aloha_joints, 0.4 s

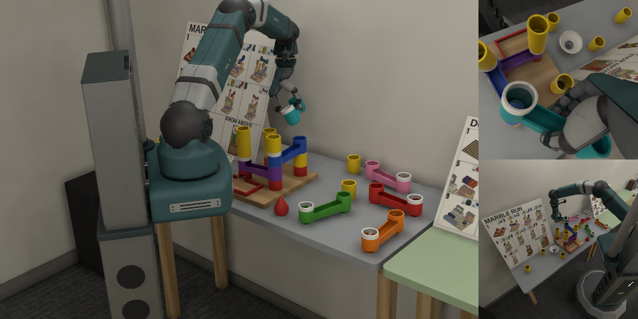R joints -56 50 65 72 -91, 414 460 204, 45 -41 -79, -70 39 -60, 26, tips 15 25 124, 21 65 125, 4 67 126. Torso joints 605. Base. Camera -5 -1346 855, 12 91 -40, 99 -16 -6
[-0.973, 0.869, 1.136, 1.250, -1.580, 0.27, 0.015, 0.025, 0.124, 0.021, 0.065, 0.125, 0.004, 0.067, 0.126, 0.605, 0.000, 0.000, 0.000]

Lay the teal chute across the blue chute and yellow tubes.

[-0.995, 0.905, 1.087, 1.464, -2.088, 0.11, 0.016, 0.042, 0.120, 0.020, 0.055, 0.122, 0.004, 0.060, 0.124, 0.605, 0.000, 0.000, 0.000]
